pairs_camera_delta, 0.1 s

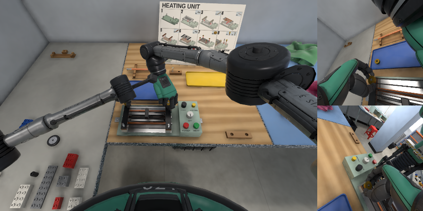R 40 -12 613, -1 58 82, 50 71 -49, 18, tips 18 29 125, 24 63 126, 6 61 125, -10 43 56, -22 42 51. L -136 -15 614, 1 57 82, 50 71 -49, 17, tips 15 -30 124, 24 -63 125, 6 -62 125, -10 -43 56, -22 -41 51. Base. Head 0 52. Camera 1362, 0 -57 -82

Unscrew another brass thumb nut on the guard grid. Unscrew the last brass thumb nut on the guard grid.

R: position x=+1 y=+0 z=+0 rotation rx=+0.5 ry=+1.3 rz=+0.9 grip=-1 thumb thumb_x=+0 thumb_y=-1 thumb_z=+0 index index_x=+0 index_y=+1 index_z=+0 middle middle_x=+0 middle_y=+1 middle_z=+0 ring ring_x=+0 ring_y=-1 ring_z=+0 little little_x=+0 little_y=+0 little_z=+0 | L: position x=-1 y=+1 z=+1 rotation rx=+0.0 ry=+0.4 rz=+1.5 grip=-1 thumb thumb_x=+0 thumb_y=+1 thumb_z=+0 index index_x=+0 index_y=-1 index_z=+0 middle middle_x=+0 middle_y=-1 middle_z=+0 ring ring_x=+0 ring_y=+0 ring_z=+0 little little_x=+0 little_y=+0 little_z=+0
